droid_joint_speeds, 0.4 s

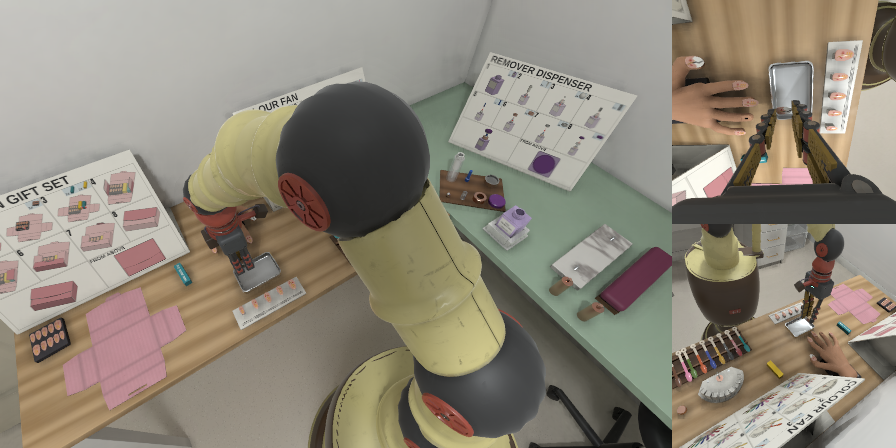R joints -28 8 26 102 -2 40 -72, 499 242 876, 6 1 -100, -98 -19 -6, 25. Torso joints 109. Camera 42 167 1591, 54 -21 -81, -36 -93 0

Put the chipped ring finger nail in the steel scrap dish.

[0.02, 0.07, 0.05, 0.00, 0.06, -0.06, -0.11, 0.87, 0.000]
